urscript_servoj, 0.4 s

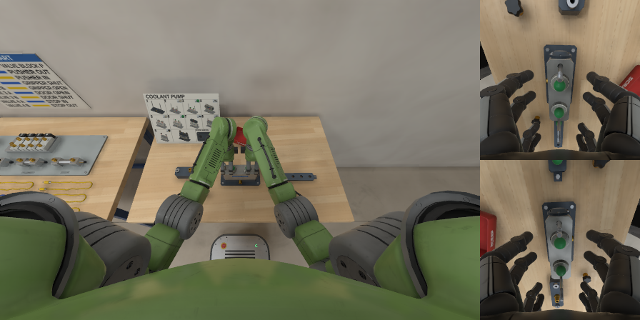R joints -20 -14 67 53 51 -135 -109, 473 -56 166, -1 0 -100, -100 0 1, 78, tips 18 -47 146, 18 47 147, -18 47 147, -18 -47 147. L joints -20 -19 80 39 135 126 -25, 473 58 166, 0 1 -100, 100 0 0, 77, tips 18 46 146, 18 -47 146, -18 -47 146, -18 47 147. Torso joints 839. Base. Head 0 60. Camera 100 0 849, 50 0 -87, 0 -100 0
servoj([-0.3475, -0.2452, 1.1638, 0.9319, 0.8852, -2.3638, -1.9069]) # right
rq_move(97) # right
set_thumb([0.018, -0.047, 0.146]) # right
set_index([0.018, 0.047, 0.147]) # right
set_middle([-0.018, 0.047, 0.147]) # right
set_ring([-0.018, -0.047, 0.147]) # right
servoj([-0.3454, -0.3337, 1.4032, 0.6864, 2.3623, 2.1957, -0.4322]) # left
rq_move(99) # left
set_thumb([0.018, 0.046, 0.146]) # left
set_index([0.018, -0.047, 0.146]) # left
set_middle([-0.018, -0.047, 0.146]) # left
set_ring([-0.018, 0.047, 0.147]) # left
set_torso([0.839])
set_base([0.000, 0.000, 0.0000])
set_head([-0.0012, 1.0459])

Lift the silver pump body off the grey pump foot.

servoj([-0.3423, -0.2313, 1.0700, 0.9558, 0.8153, -2.2605, -1.9819]) # right
rq_move(96) # right
servoj([-0.3440, -0.3153, 1.3109, 0.7057, 2.4166, 2.1059, -0.3781]) # left
rq_move(97) # left
set_thumb([0.018, 0.047, 0.146]) # left
set_index([0.018, -0.048, 0.146]) # left
set_middle([-0.018, -0.048, 0.146]) # left
set_base([0.000, 0.000, 0.0001])
set_head([0.0001, 1.0444])
